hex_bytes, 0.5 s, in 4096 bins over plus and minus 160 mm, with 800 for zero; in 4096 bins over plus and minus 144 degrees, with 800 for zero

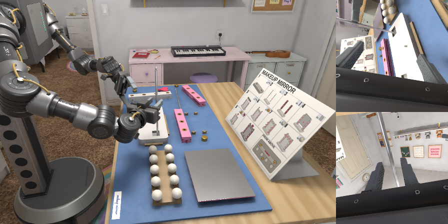R -48 391 795, 40 0 92, -92 -1 40, 35. L -171 446 962, 53 40 -75, -33 91 26, 110. Base. Camera 1386, 0 48 88, 100 0 0

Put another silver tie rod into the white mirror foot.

802802638800800800AF5800800800800800800000800800800
